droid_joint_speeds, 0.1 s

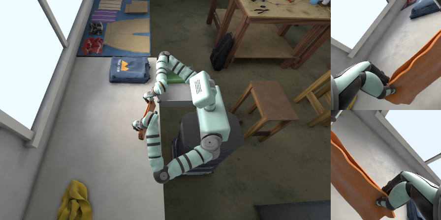R joints 109 66 -66 130 120 -123 143, 471 -134 965, -7 2 -100, 97 -25 -7, 5, tips 13 21 105, 18 39 104, 3 38 106. L joints 91 49 -43 114 107 -124 103, 529 72 967, -7 2 -100, -96 25 7, 2, tips 14 -24 105, 18 -39 104, 3 -39 106. Torso joints 133. Base. Camera 442 533 1932, -8 -53 -85, -100 4 6

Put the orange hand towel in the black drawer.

[0.01, 0.00, 0.00, 0.01, 0.01, 0.00, 0.01, 1.00, 0.000, 0.000, 0.000, 0.000, 0.000, 0.000, 0.000, 0.000, 0.000, 0.01, 0.01, 0.00, 0.01, 0.01, 0.00, 0.01, 1.00, 0.000, 0.000, 0.000, 0.000, 0.000, 0.000, 0.000, 0.000, 0.000, 0.000, -0.012, 0.038, -0.25]
